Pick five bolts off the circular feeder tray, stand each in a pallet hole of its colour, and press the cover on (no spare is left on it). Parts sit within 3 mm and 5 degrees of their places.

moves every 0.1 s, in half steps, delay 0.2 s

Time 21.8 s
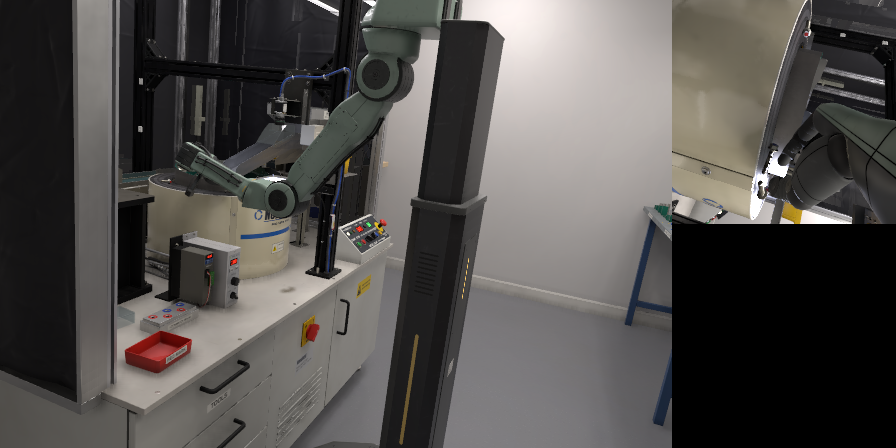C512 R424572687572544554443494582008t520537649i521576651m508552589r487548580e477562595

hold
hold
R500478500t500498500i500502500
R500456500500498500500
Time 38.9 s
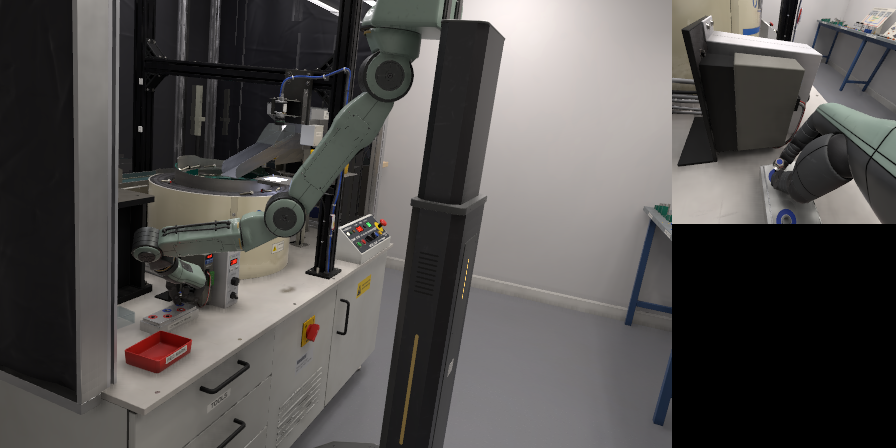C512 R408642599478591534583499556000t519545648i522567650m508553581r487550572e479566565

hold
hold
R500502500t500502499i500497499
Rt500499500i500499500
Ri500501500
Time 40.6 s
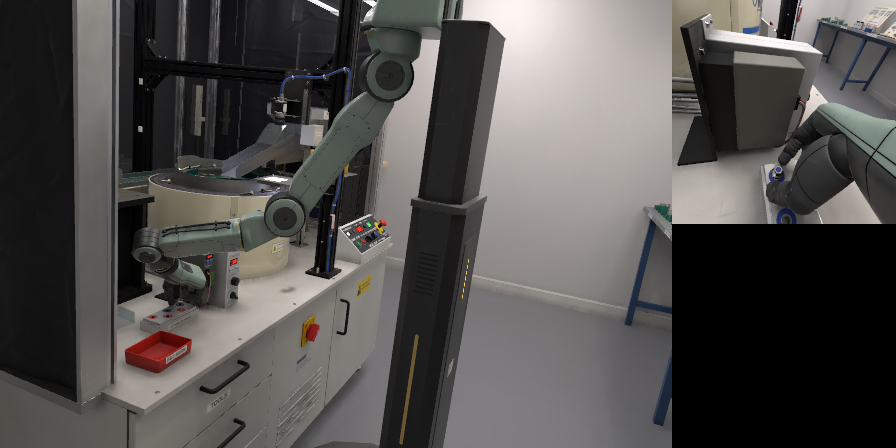C512 R408643599478591534583499556016t520531649i521578650m508553585r487548579e479566565

R500470500t499504500m500500502
R500460500500498500500t500507500m500500502
R490444500498490500500
R480432503494478498500t501504500
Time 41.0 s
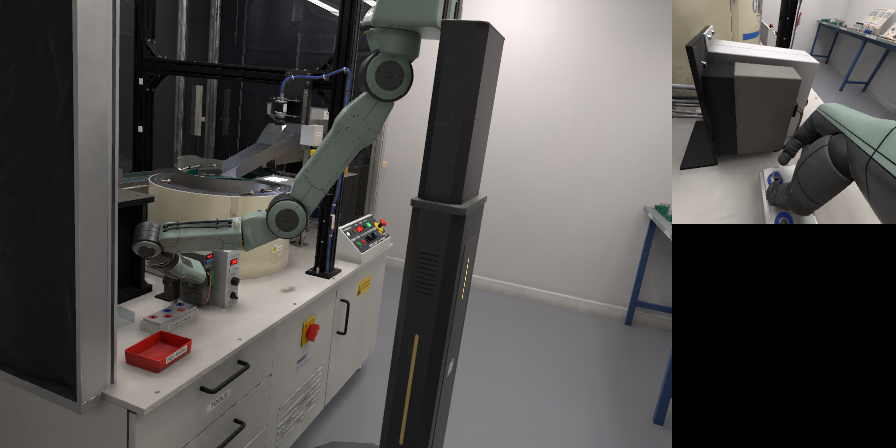C512 R408638599478591534583499556017t519530649i521578650m508553588r487548580e480567565

R474430505492464496500
R470430507492454494500
R474432509492450494500
R476436513494448496500
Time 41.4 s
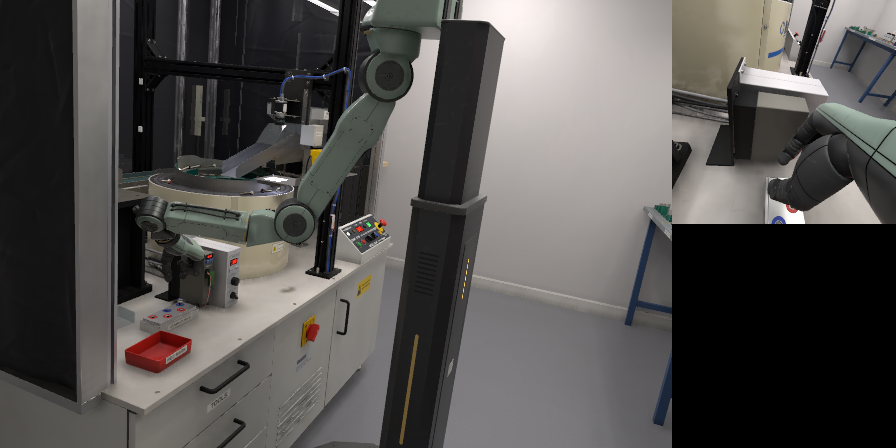C512 R403623599474593524569501572012t519535649i521578650m508553590r487548580e485570566

R479440519496446496500
R479440525498446496500
R481442533498448498500
R481442541498448500500
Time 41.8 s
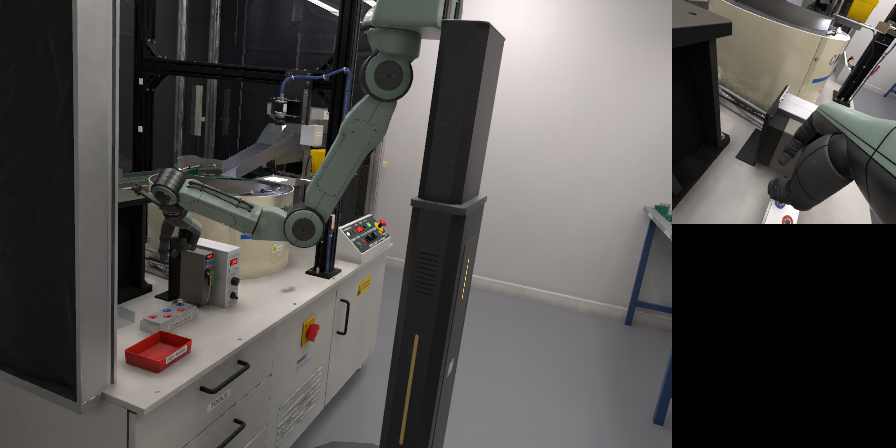C512 R398609602471596507535503594012t519535649i521578650m508553590r487548580e491573568

R482442547500448502500
R482442553502448504500
R482442559504448504500
R482442563506448504500
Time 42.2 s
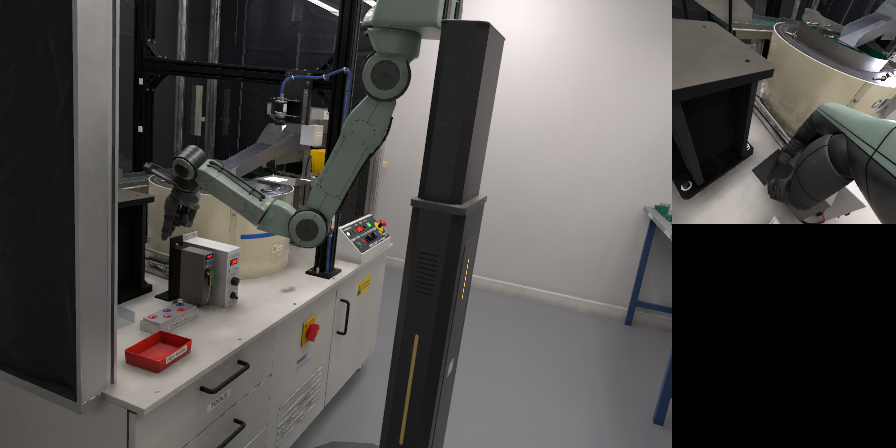C512 R394596610471596494495504600011t519535649i521578650m508553590r487548580e494574573

R480446567506448504500
R478450567506448502500
R478452567508448500500
R480454567512448500500
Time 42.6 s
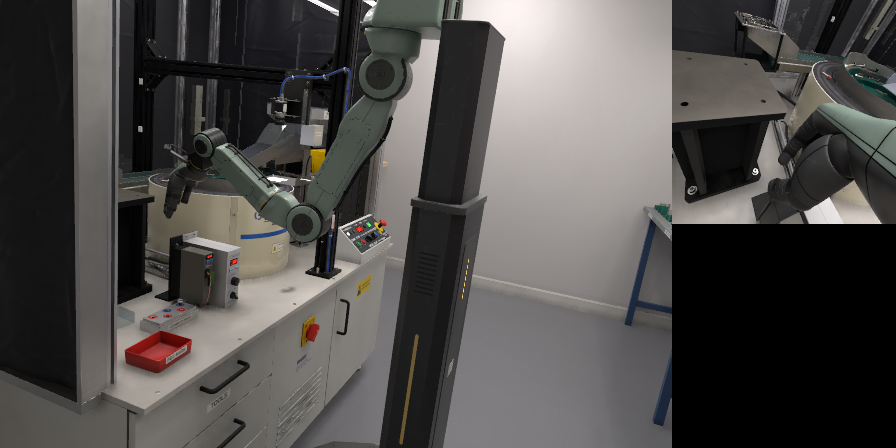C512 R390583624474596487455500589011t519535649i521577650m508553590r487548580e493573581

R482456569514450497500
R481456573518452497500
R481456579522454499500
R481458583528456499500
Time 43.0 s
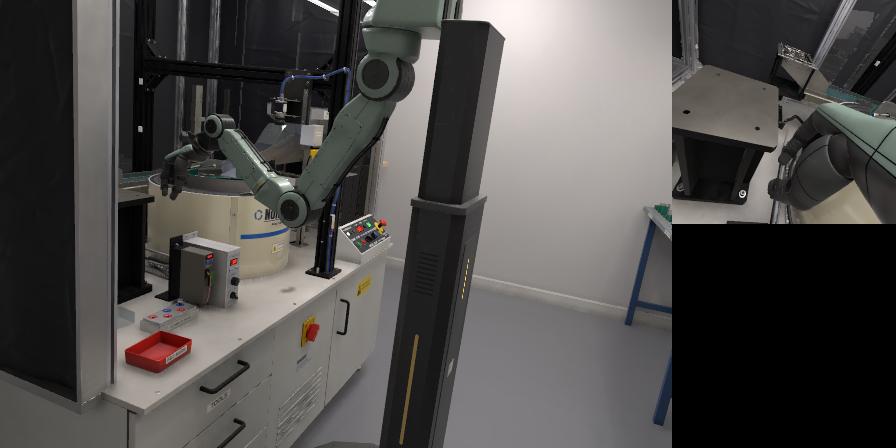C512 R385573640481597487424494564011t519535649i521577650m508553590r487548580e486567594

R477464585534464499500
R475470587540470499500
R473478583546474498500
R469484577548478498500
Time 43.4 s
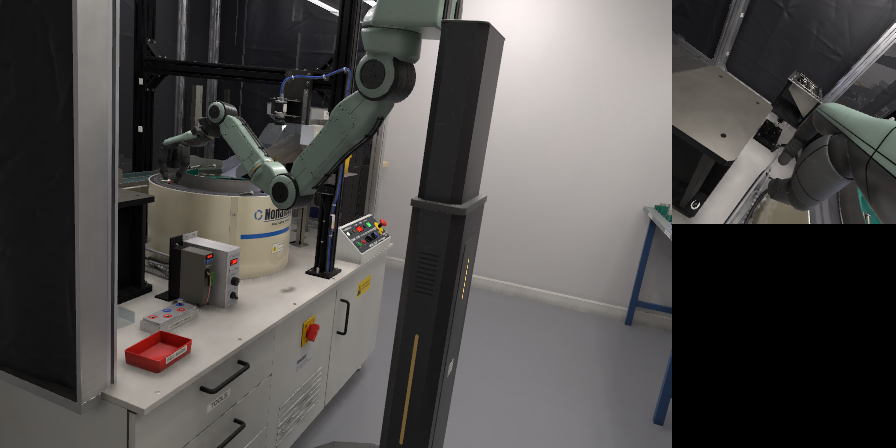C512 R381564659485599505408484535011t520535649i521578650m508553590r487548580e479559606

R467492569548478498500
R466498561548476498500
R464504557548474498500
R464506553546472498500
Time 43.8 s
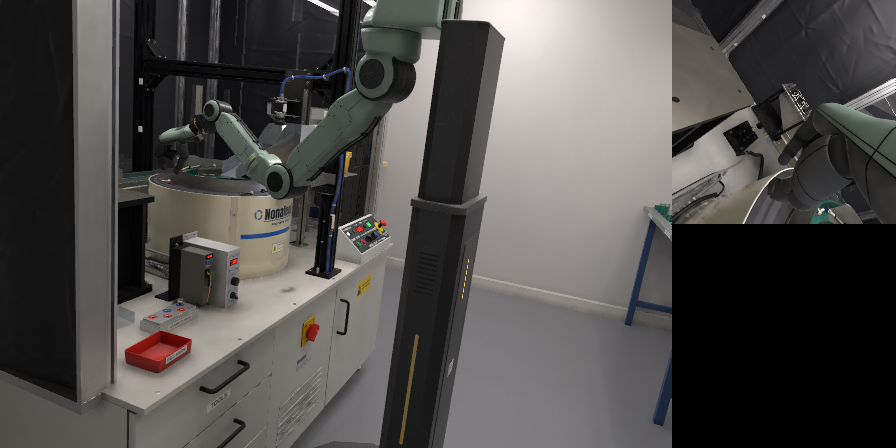C512 R374561678483592536403478509011t520535649i521578650m508553590r487548580e475553612

R464510549544470498500
R466514549544468500500
R470516549542470502500
R474518551540474503500
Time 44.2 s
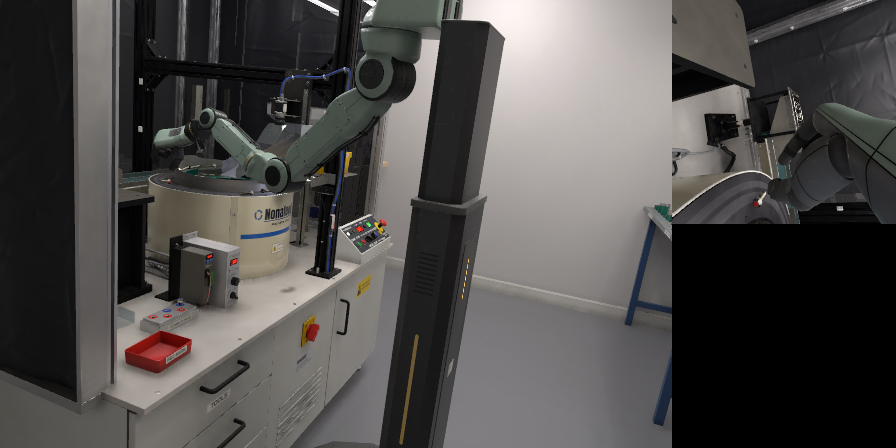C512 R365561691474575560404482480011t520535649i521577650m508553590r487548580e473549615

R480524551536478505500
R488528550534484505500
R496534544528490505500
R501538530520494503500
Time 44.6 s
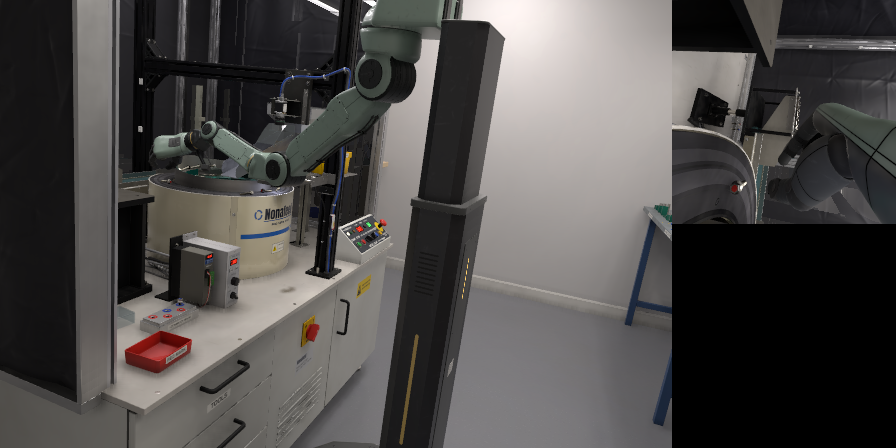C512 R359565703460555574410490459011t520535649i521577650m508553590r487548580e473546620

R505534516510498502500
R502520504
R500506500502500500500
hold
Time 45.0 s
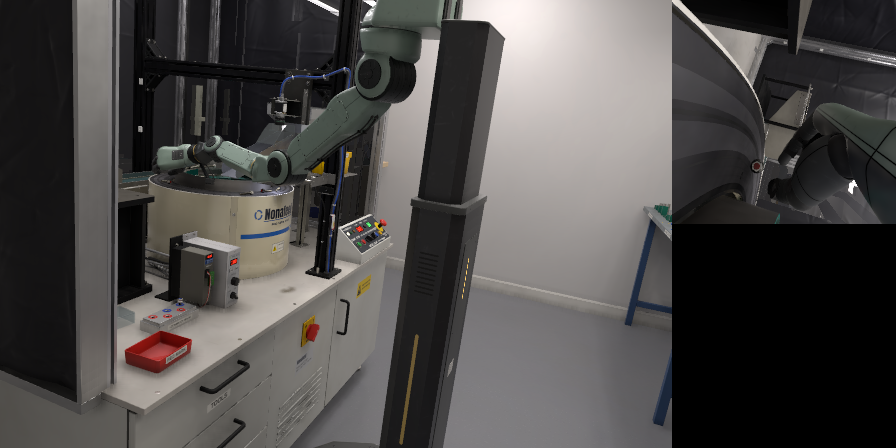C512 R360571710456544578411493454011t520535649i521577650m508553590r487548580e474544623

hold
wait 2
R498500498
R498498496
R498498498
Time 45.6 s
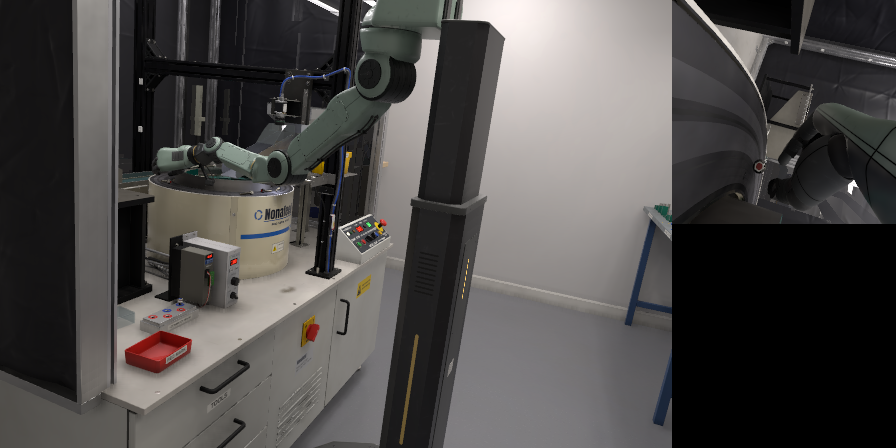C512 R359571710456544579411494454011t520535649i521577650m508553590r487548580e474545622

hold
hold
R504516502
R508530504500504500500
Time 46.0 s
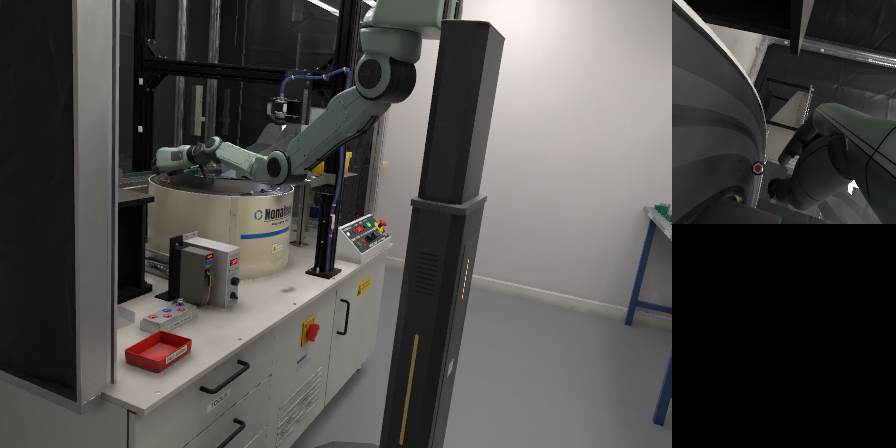C512 R359571710456544579411494454011t520535649i521577650m508553590r487548580e473544622

R506530502
R500520498500498500500
R500510488498486500500
R501504482500474500500
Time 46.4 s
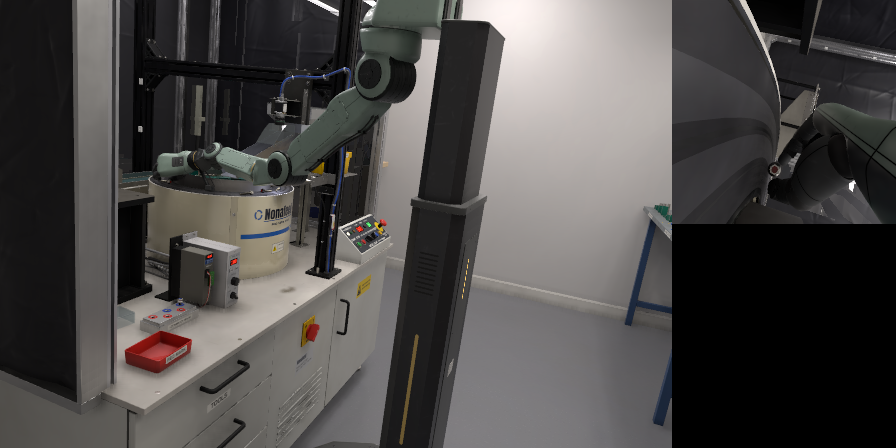C512 R360577710458544579411494456011t520535649i521577650m508553590r487548580e474545622

R505502484500470500500
R506500490500470500500
R504500494500480500500
hold
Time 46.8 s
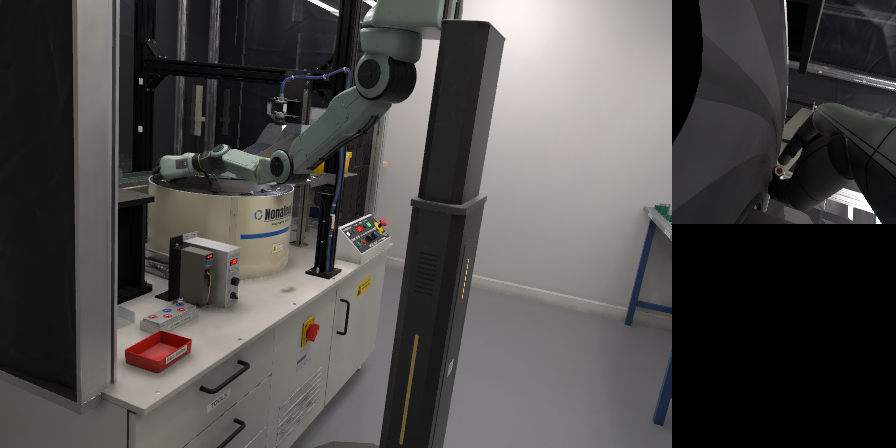C512 R360578706444544570420494440011t519535649i521577650m508553590r487548580e475544625

hold
hold
hold
hold
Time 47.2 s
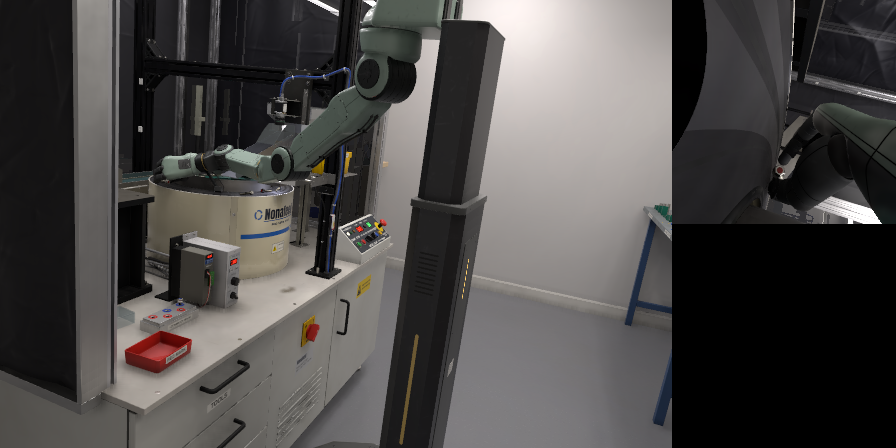C512 R360578706440544567424494435011t519535649i521577650m508553590r487548580e476542627

R500502500t500504500i500496500
Rt500506500i500495500
R500502500t501506500i501494500
Rt501506500i501494500
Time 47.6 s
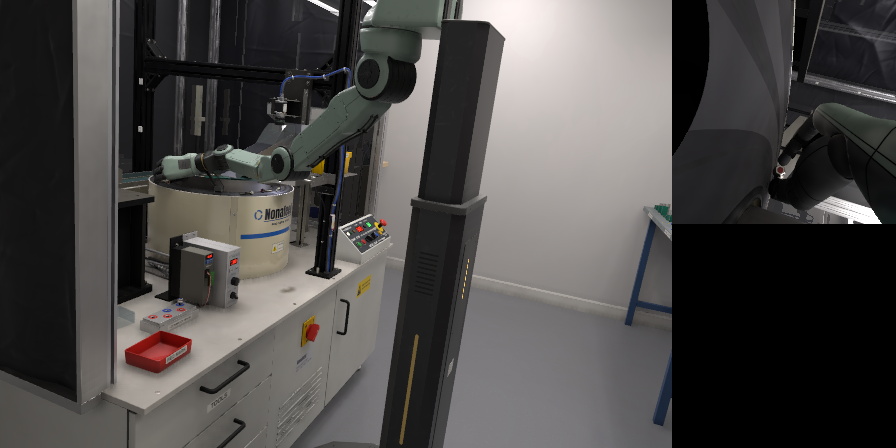C512 R360578706440544567424494435009t518536649i521576650m508553590r487548580e476542627

Rt501506500i501494500
Rt501506500i501494500
Rt501506500i501494500
Rt501502500i501494500
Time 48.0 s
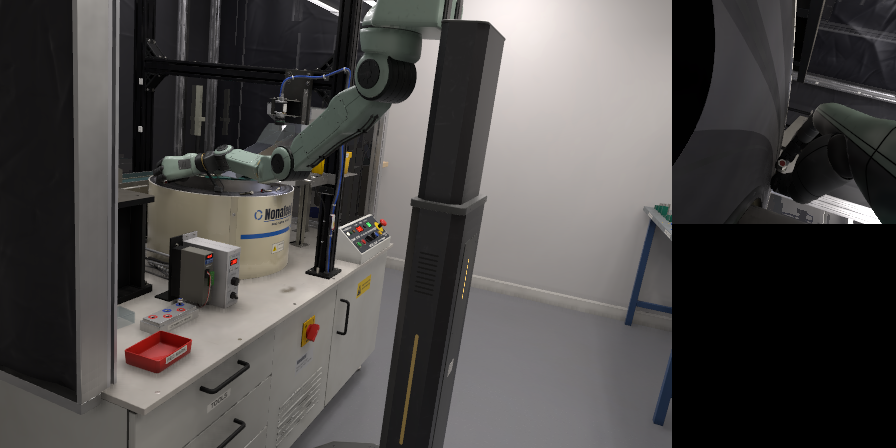C512 R360578706440544567424494435000t519543649i522569651m508553590r487548580e476542627

Rt501505498i501494498m500500499r500500499
Rt501509497i501491496m500500497r500500497
R500498502t502512495i502489495m500499496r500500496
R500492500t502511496m500500496
